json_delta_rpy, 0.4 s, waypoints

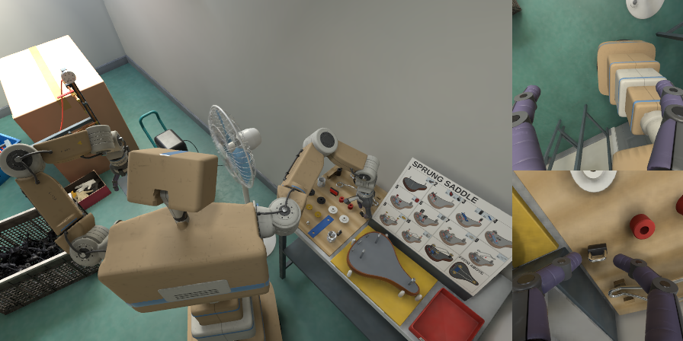R 214 -664 43, 1 -15 -99, 100 8 -1, 35, tips 0 -26 146, 0 25 147. L 331 238 287, 0 0 -100, 0 -100 0, 126, tips 0 75 146, 0 -74 147. Base. Camera -432 -192 1203, 63 -3 -77, -13 -99 -7

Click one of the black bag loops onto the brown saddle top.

{"right": {"position": {"x": -0.8, "y": 0.4, "z": -17.8}, "rotation": {"roll": -0.1, "pitch": 0.0, "yaw": 0.0}, "index": {"index_x": 0.0, "index_y": 0.4, "index_z": 0.1}}, "left": {"position": {"x": 0.0, "y": -0.2, "z": 0.1}, "rotation": {"roll": 0.0, "pitch": -0.1, "yaw": 0.0}}, "base": {"forward": 0.1, "left": 0.0, "turn_left": 0.0}}
